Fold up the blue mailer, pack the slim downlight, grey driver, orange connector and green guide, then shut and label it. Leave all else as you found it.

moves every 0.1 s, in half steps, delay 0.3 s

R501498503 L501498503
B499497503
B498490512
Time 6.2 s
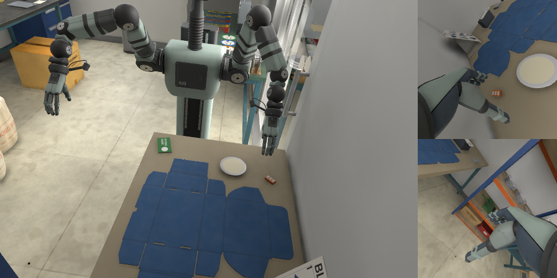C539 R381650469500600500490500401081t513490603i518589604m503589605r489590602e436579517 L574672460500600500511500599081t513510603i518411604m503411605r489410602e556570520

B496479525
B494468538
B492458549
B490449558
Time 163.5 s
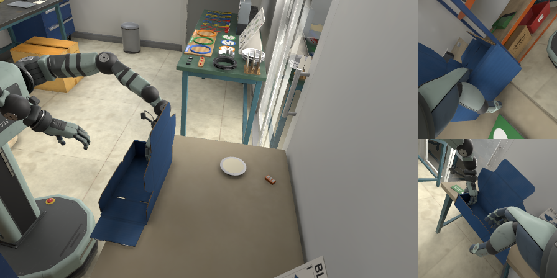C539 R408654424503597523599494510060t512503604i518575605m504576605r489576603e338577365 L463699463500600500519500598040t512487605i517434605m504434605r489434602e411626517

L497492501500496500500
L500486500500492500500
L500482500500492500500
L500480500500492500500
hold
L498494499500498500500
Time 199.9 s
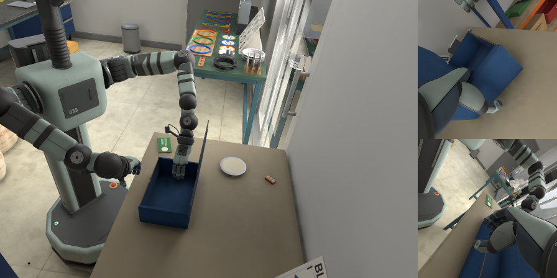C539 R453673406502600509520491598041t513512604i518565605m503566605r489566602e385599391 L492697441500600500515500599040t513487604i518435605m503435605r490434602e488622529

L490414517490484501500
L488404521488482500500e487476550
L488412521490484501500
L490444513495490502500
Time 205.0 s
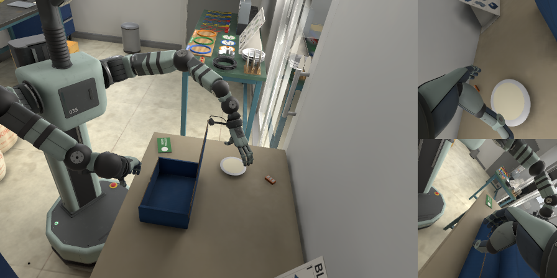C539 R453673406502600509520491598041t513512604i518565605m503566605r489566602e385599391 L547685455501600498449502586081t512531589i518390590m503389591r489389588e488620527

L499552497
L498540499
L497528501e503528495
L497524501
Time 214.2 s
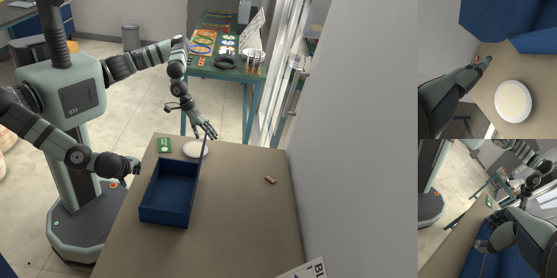C539 R453673406502600509520491598041t513512604i518565605m503566605r489566602e385600391 L507679478501600499413501549031t557420565i523380581m504372587r486380583e482615555

Rt541534488i502533493m500528502r499514500 Lt498499499
Rt540550473i504547479m500551489r498534495
Rt516556463i504538478m500551480r497543486 Lt500499499
Rt490547467i502520485r497539480
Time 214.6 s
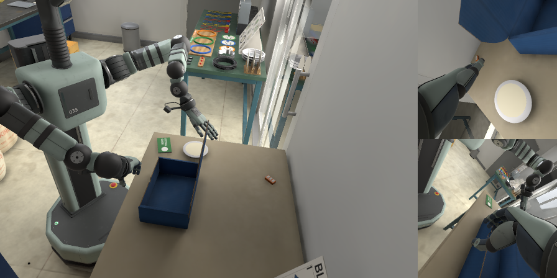C539 R453673406502600509520491598042t528520605i518576605m503571606r489568602e385600391 L507679478501600499413501549025t547414564i523380581m504371586r485378582e482615555

Rt490525480i501507493
Rt490511492i500502497
Rm501501498r500503497
R502496508502508505500t497502499 L497498501496494502500t501500500
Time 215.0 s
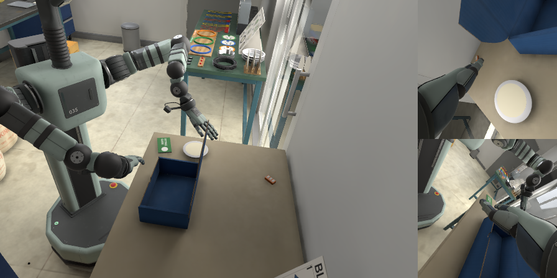C539 R453673406502600509520491598033t557576570i522618585m503625591r486612591e385600391 L507679478501600499413501549024t547413562i523380581m504371586r485378582e482615555

R513488521506518513500t498501500i500501499m500500499 L498496503491488508500
R523482532510526519500t499500501m500499500 L499494506486482513500t499500500
R524480534510530522500m500503496 L501492507485480514500t498499500
R524480534511530525500 L501492507485480514500t497499500
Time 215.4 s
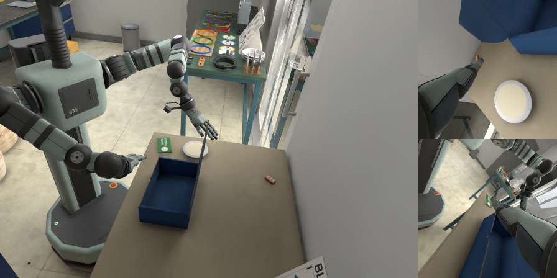C539 R454672407499599510524490597023t547587561i522620582m504626589r486622582e386600391 L507679478500600498412501547025t547413562i523380581m504371586r485378582e481616555

R522480533512530523500 L499494506485482514500t496499500
R521484535512530523500 L499494506485480514500t499500500
R521484532512530523500 L499494506488480514500t502501500
R519486531512530523500 L499494506488480514500
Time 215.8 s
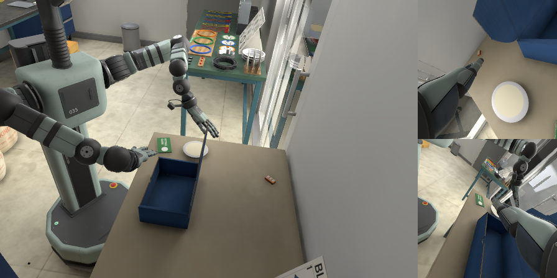C539 R459669413488598518542489590024t547587562i522621581m504625590r486622582e388602391 L507678479491599488407496536024t546412562i523380581m504371586r485378582e481617558

R520488530510530522500 L498494508485480514500
R520490530510530522500 L498494508485482514500
R519490531512530523500 L496494507485482514500
R518490529513530521500 L499494506485480514500
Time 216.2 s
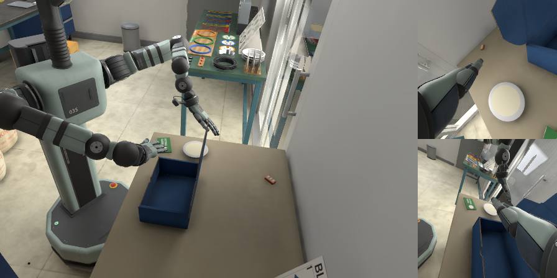C539 R463666421476592531563490577024t547587563i522621581m504626589r486622582e390604391 L507677480484596476403489523024t546413562i523380581m504371586r485378582e479618561

R516492528511530520500 L497494505485480514500
R515494527510530522500 L497494505486480513500
R515494527512530523500 L499494506486480513500
R516496528512530523500 L499494506485482514500
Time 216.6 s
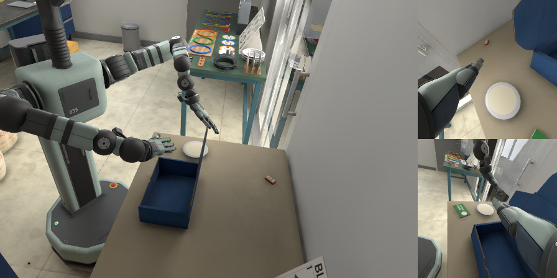C539 R468663428470584546581497559024t547587563i522621581m504626589r486622582e392607392 L507676482477589461403479509024t546413562i523380581m504371586r485378582e478621566

R516498528510530522500 L499494506485482514500
R514498528510530522500e508518498 L498494508487480515500
R514498528512530523500 L496494507487480515500
R515500527512530523500 L496494507485480514500
